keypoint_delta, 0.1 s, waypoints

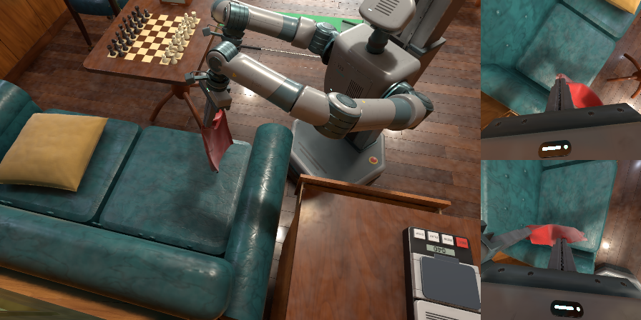R -107 732 693, -28 88 -39, 21 46 87, 2. L -147 738 570, -30 95 -9, -47 -6 88, 2. Camera 1604, -4 87 49, 100 5 0

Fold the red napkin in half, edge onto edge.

R499502499503502506501498498 L500502500502500496498500504
